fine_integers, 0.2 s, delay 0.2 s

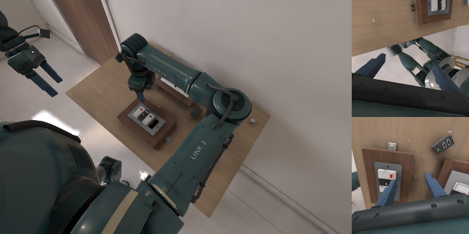R 436 -21 108, -1 0 -100, 99 10 -1, 64. L 290 230 189, -14 -48 -87, -57 -68 47, 110. Base. Camera 139 -267 647, 41 16 -90, 40 -92 2
43559,-2109,10837,-21049,-23272,143,6381,28989,22955,18896,24832,-8410,217,11000,0,0,0

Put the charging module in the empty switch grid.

49234,1243,10684,-18002,-25750,23,6381,28991,22935,18889,24823,-8409,220,11000,-10,5,0
